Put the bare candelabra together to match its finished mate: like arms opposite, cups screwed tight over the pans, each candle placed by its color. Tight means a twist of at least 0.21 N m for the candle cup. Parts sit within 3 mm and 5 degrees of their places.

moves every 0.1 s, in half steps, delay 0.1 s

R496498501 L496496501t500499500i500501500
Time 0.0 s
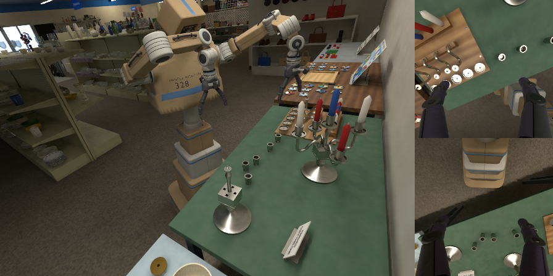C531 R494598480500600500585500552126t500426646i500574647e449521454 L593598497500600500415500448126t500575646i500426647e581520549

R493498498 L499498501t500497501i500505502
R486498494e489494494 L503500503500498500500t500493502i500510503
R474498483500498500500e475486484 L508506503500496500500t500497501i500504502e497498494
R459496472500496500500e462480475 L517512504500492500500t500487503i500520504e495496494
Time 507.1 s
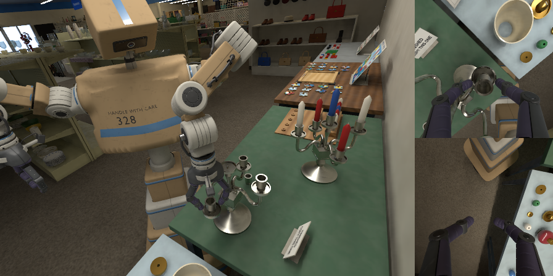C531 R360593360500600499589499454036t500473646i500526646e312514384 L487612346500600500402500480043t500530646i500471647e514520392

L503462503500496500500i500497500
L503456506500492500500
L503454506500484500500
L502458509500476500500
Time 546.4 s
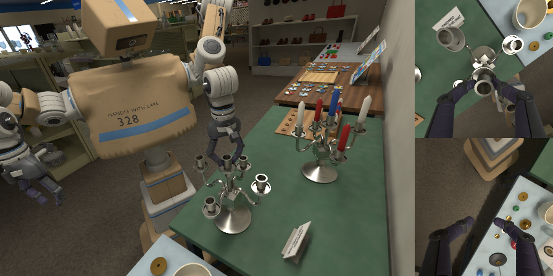C531 R381593344501600500598499480036t500473646i500526646e328513354 L502593369500600500402500479024t500521646i500480646e505498425

L501498504500596500500
L501500504500586500500
L501500504500568500500
L501500504500544500500
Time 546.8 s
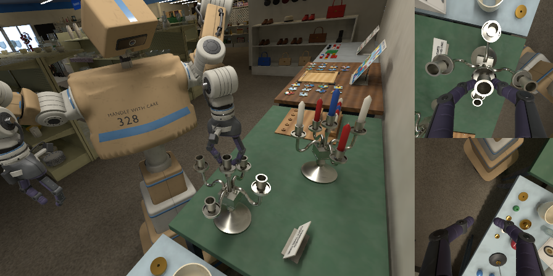C531 R381593344501600500598499480036t500473646i500526646e328513354 L502593369500600500409500541024t500521646i500480646e505498425

L501500504499520501500
hold
L501498504500500500500
hold
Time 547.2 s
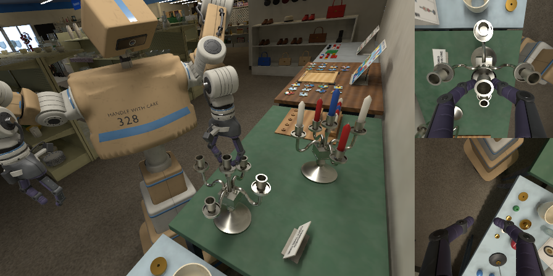C531 R381593344501600500598499480036t500473646i500526646e328513354 L502593369500600500415500553024t500521646i500480646e505498425

hold
Lt500495498i500507498
Lt500499500i500501500
Lt500502500i500498500
Lt500504500i500496500
Lt500507500i500494500
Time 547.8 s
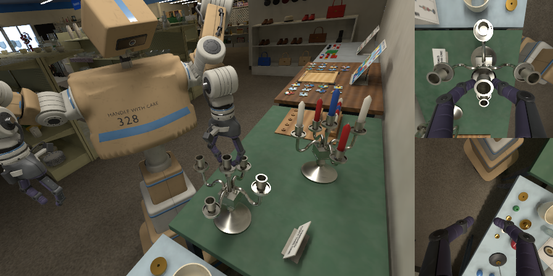C531 R381593344501600500598499480036t500473646i500526646e328513354 L502593369500600500415500553028t500523646i500478647e505498425

Li500494500
Lt500503500i500496500
hold
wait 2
L500498503500488500500
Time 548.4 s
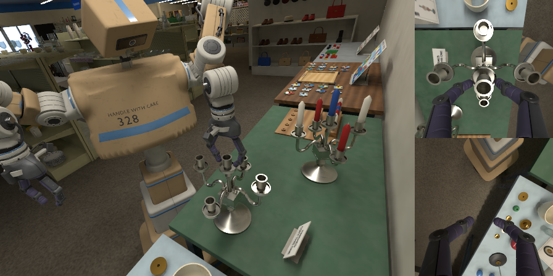C531 R381593344501600500598499480036t500473646i500526646e328513354 L502593369500600500415500553039t500528646i500472647e505498425

L501496501500474500500e514510495
L501496501500460500500e526518493
L501498501500448500500e533524492
L500500503500426500500e542534487
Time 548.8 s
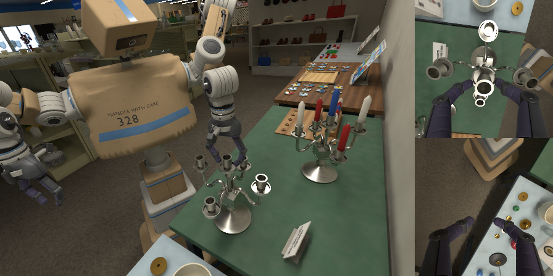C531 R380593344501600500598499480036t500473646i500526646e328513354 L502593369500600500408500539039t500528646i500472647e508499424

L501498504500404500500e540536485
L501496504500392500500
L501498504500390500500
L498498504500390500500
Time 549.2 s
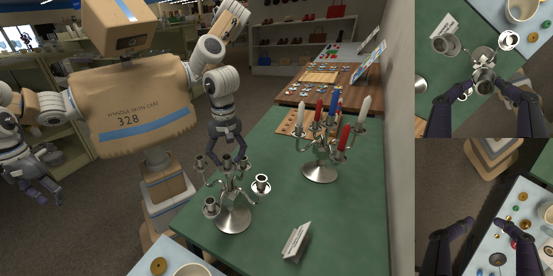C531 R381593344501600500598499480036t500473646i500526646e328513354 L502593369499600500403499477040t500528646i500472647e516505423

L500498503501390499500
L500498503501392499500
L500498503500390500500e503514492
L501498504500388500500e506512495
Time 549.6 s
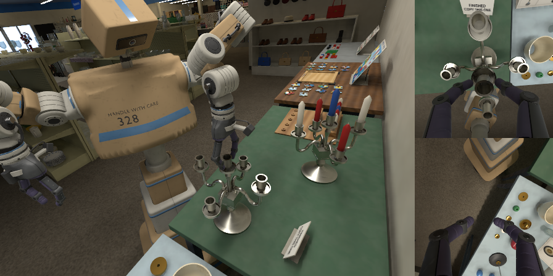C531 R381593344501600500598499480036t500473646i500526646e328513354 L502593368500600500448500415040t500528646i500472647e518509421

L501498504500390500500e500508494
L501498504500390500500e500506494
L500498503500388500500e495502497
L500498503500390500500e499504496
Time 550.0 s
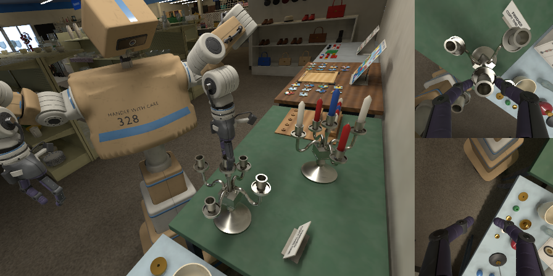C531 R381593344501600500598499480036t500473646i500526646e328513354 L503593369500600500524500403040t500528646i500472647e520511421

L500498503500392500500e497502497
L503498503500390500500e499502496
L501498504500390500500e497504497
L501498504500388500500e499502499
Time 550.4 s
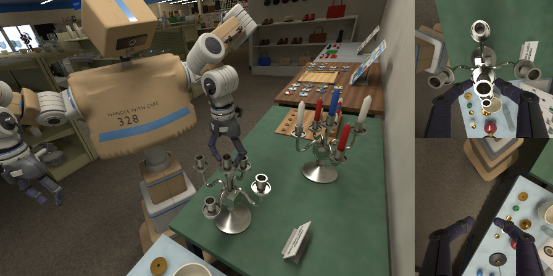C531 R381593344501600500598499480036t500473646i500526646e328513354 L503593369500600500586500448040t500528646i500472647e519511420

L501498504500390500500e496500498
L500498503499390501500e497500497
L500498503499390501500e499502499
L501498504500392500500e499504496
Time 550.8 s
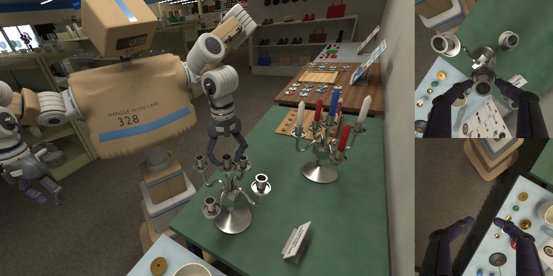C531 R381593344501600500598499480036t500473646i500526646e328513354 L503593369500600500597500526040t500528646i500472647e519511421

L501498504501390501500e497502497
L500498503500388500500e499504496
L500498503500394500500e499502499
L501498504499414501500e500502497
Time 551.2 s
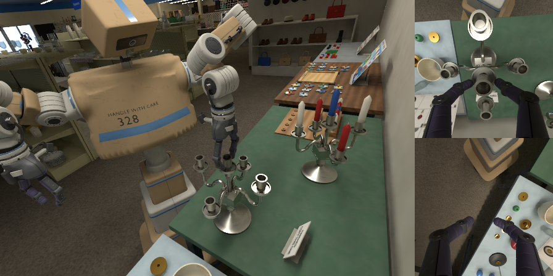C531 R381593344501600500598499480036t500473646i500526646e328513354 L502593369500600500550500587040t500528646i500472647e519511420

L501498504499434501500
L501496504500464500500
hold
L500498503
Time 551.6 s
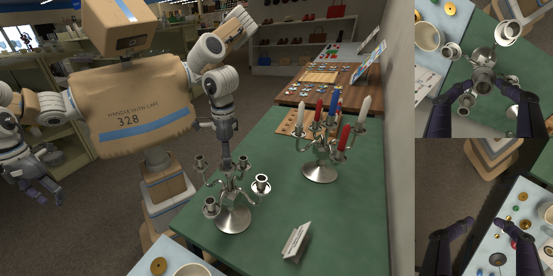C531 R381593344501600500598499480036t500473646i500526646e328513354 L502593369500600500504500600040t500528646i500472647e520511420

Lt500495500i500505500
hold
Lt500495500i500505500
Lt500495500i500505500
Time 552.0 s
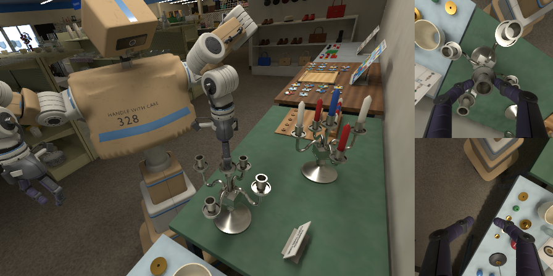C531 R381593344501600500598499480036t500473646i500526646e328513354 L502593369500600500504500600033t500525646i500475647e520511420

Lt500495500i500505500
Lt500495500i500505500
Lt500498499i500504499
Lt500494497i500510496
Lt500491496i500515494
Lt500490496
Lt500490497i500515495
hold
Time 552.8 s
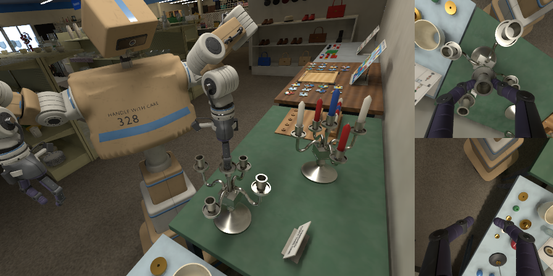C531 R381593344501600500598499480036t500473646i500526646e328513354 L502593369500600500504500600024t500521646i500479646e520511420

hold
L501498504500510500500
L501498504500526500500
L500500503500550500500
L500500503499572501500
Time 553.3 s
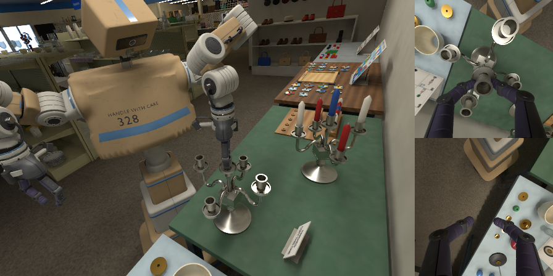C531 R381593344501600500598499480036t500473646i500526646e328513354 L502593369500600500516500599024t500520646i500479646e520511420

L501500504499586501500
L501500504500590500500
L500500503500592500500
L501498504500592500500
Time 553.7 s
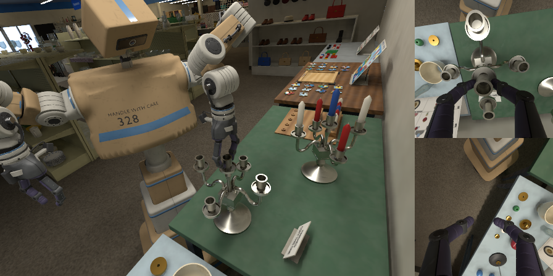C531 R381593344501600500598499480036t500473646i500526646e328513354 L503593369500600500569500572024t500520646i500479646e519509421

L501498504500592500500
L501500504499592499500
L501500504499592499500
L501500504500592500500
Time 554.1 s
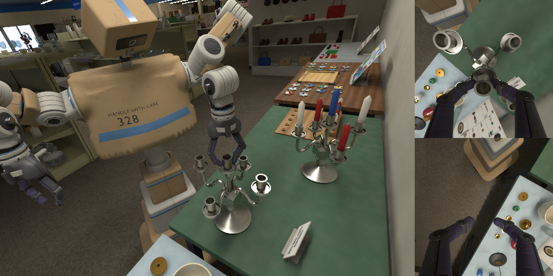C531 R380593344501600500598499480036t500473646i500526646e328513354 L503593369500600499599500514024t500520646i500479646e517507422

L501498504500590500500
L501498504500590500500
L501500504500592500500
L501500504500592500500
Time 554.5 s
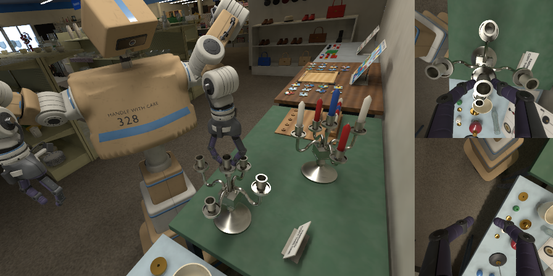C531 R381593344501600500598499480036t500473646i500526646e328513354 L503593369500600500587500451024t500520646i500479646e514505423

L501498504500582500500
L503498506500564500500
L503498506500540500500
L501500504500520500500
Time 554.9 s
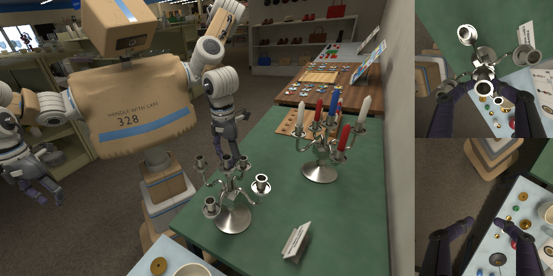C531 R380593344501600500598499480036t500473646i500526646e328513354 L502593369499600500551500414024t500520646i500480646e512503423

hold
hold
L503498506499500501500t500487495i500518493
L503500506499512501500t500479491i500529487
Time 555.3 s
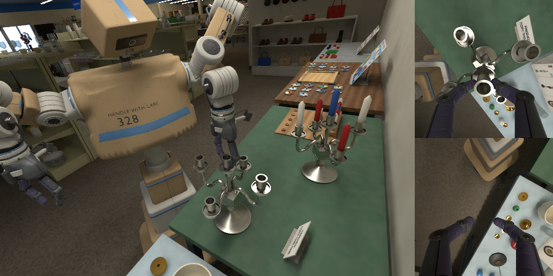C531 R381593344501600500598499480036t500473646i500526646e328513354 L502593369500600500546500411024t500521646i500480646e512502423

L501502504500526500500t500475488i500535482
L501502504499532499500t500475488i500535482
L501500504499532499500t500475488i500535482
L503500506500534500500
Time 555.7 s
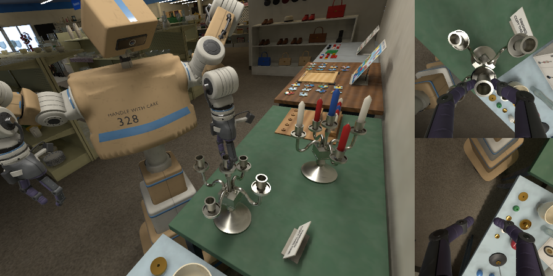C531 R381593344501600500598499480036t500473646i500526646e328513354 L502594368500600499529500404023t500520645i500480646e511502424

L501502504500536500500
L501502504500534500500
L503500506500534500500
L503500506500534500500
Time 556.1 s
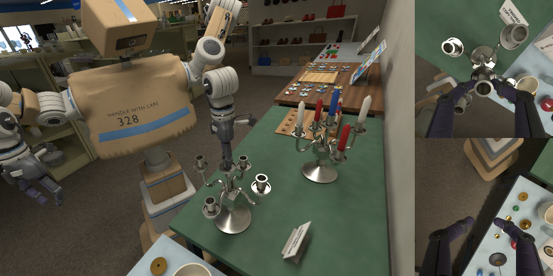C531 R381593344501600500598499480036t500473646i500526646e328513354 L502594368499600500505500400023t500520645i500480646e510501424

L501502504500534500500
L501502504500534500500
L501502504500532500500
L503502503500528500500
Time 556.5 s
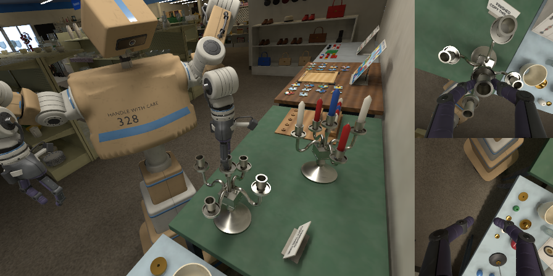C531 R381593344501600500598499480036t500473646i500526646e328513354 L502594368499600500480500402023t500520645i500480646e509500424

L503502503500522500500
L503500503500518500500
L501500504500516500500
L501502504499516499500
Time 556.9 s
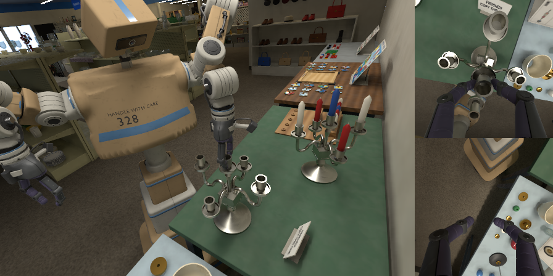C531 R380593344501600500598499480036t500473646i500526646e328513354 L502594368499600500465500406023t500520645i500480646e508500424

L501502504499516499500
L503502503500518500500
L503502503500516500500
L503500503500516500500
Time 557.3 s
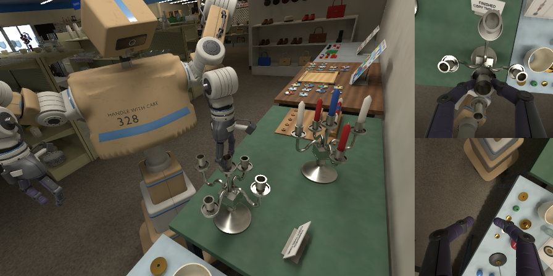C531 R380593344501600500598499480036t500473646i500526646e328513354 L502594369500600500454500411023t500519645i500480646e507499424

L503502503500516500500
L503502503500516500500
L501502504499518501500
L501502504499518501500
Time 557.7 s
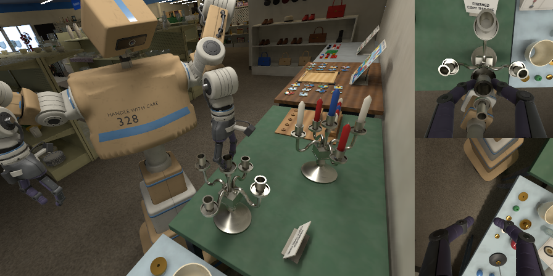C531 R380593344501600500598499480036t500473646i500526646e328513354 L502594369500600500444500417023t500520645i500480646e507499424

L503500503500518500500
L503502503500516500500
L501502504500516500500
L501500504500512500500
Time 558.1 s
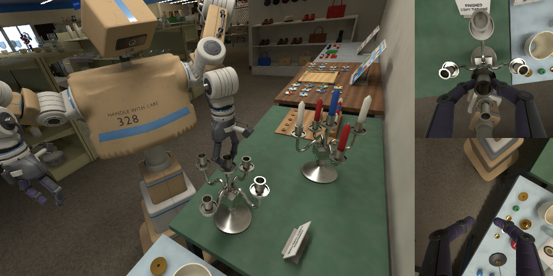C531 R380593344501600500598499480036t500473646i500526646e328513354 L502594369499600500434500425023t500520645i500480646e506499424

L503502503500508500500
L503502503500506500500
L501500504499506499500
L500500503499506499500
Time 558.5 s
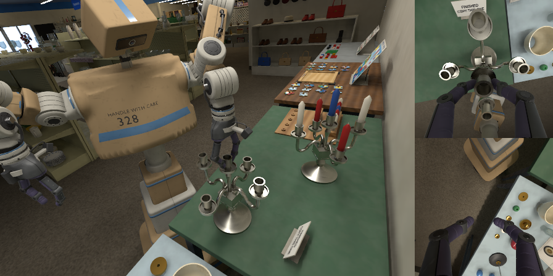C531 R380593344501600500598499480036t500473646i500526646e328513354 L502594369500600501429500429023t500520645i500480646e506499424

L501502501499506501500
L503502503499506501500
L501500504500506500500
L500500503500506500500
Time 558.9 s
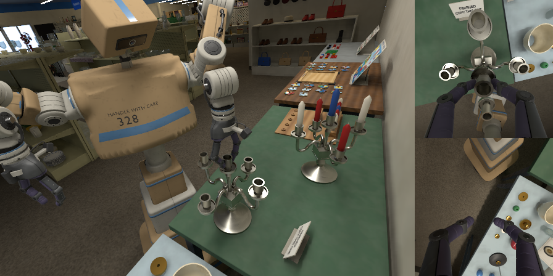C531 R381593344501600500598499480036t500473646i500526646e328513354 L502594369500600500426500433023t500520645i500480646e506498425

L501502501500506500500
L501502501500506500500
L500500503500506500500
L500502503500510500500
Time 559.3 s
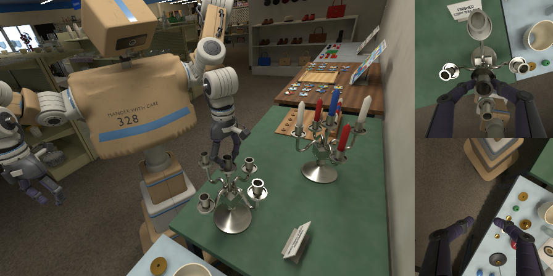C531 R381593344501600500598499480036t500473646i500526646e328513354 L502594369500600501423500436023t500520645i500480646e505498424

L501502501499514501500
L503500503499516501500
L501502504500518500500
L500502503500518500500
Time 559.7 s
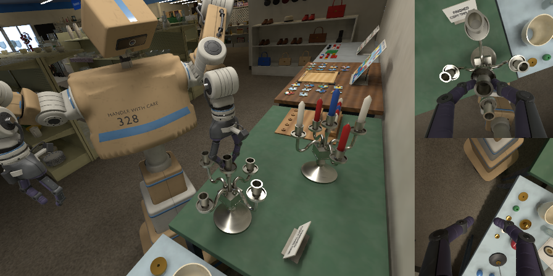C531 R381593344501600500598499480036t500473646i500526646e328513354 L502594369499600500418500443023t500520645i500480646e506498425

L501500501500516500500
L501500501500512500500
L500502503500510500500
L500502503497508500500
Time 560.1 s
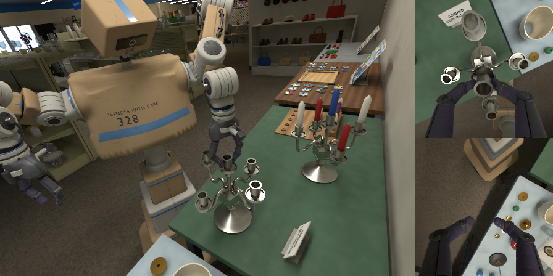C531 R381593344501600500598499480036t500473646i500526646e328513354 L502594369500600501413500452023t500520645i500480646e505498424

L503502503499506501500
L501500501500506500500
L501502501500506500500
L500502503500506500500
